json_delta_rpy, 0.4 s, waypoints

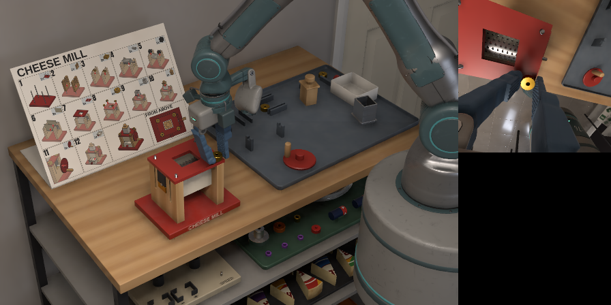R 394 308 155, 0 -10 -99, 5 -99 10, 24. Base. Camera -759 1073 1165, 67 -45 -59, -56 -83 1

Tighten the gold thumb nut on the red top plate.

{"arm": {"position": {"x": -2.3, "y": 0.1, "z": -1.3}, "rotation": {"roll": 0.0, "pitch": 0.0, "yaw": -13.3}, "grip": 0.00}, "base": {"forward": 0.0, "left": -0.2, "turn_left": 0.0}}
